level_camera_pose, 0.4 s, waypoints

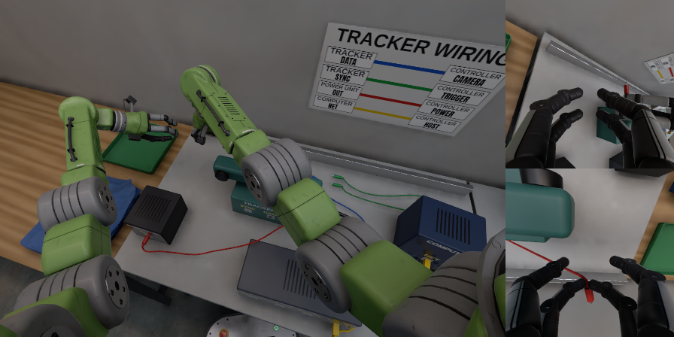R -126 613 547, -1 98 19, -98 -4 17, 59, tips 18 -38 147, 18 38 147, -18 5 141, -18 -13 145. L -273 602 572, 67 63 39, 73 -66 -17, 20, tips 18 18 146, 18 -18 147, -18 -18 146, -18 18 146. Base. Head -6 55. Camera 1666, 0 82 57, 100 0 0
R469653387499598519402496517059t500500500i500500500m500500500r500500500 L432650393567563539573434483020t500500500i500500500m500500500r500500500 B500500500 E500500

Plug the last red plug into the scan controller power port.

R463648366499600510400499502060m500489494r500520490 L432651393567563538573433483020i500501500m500499500 B500500501
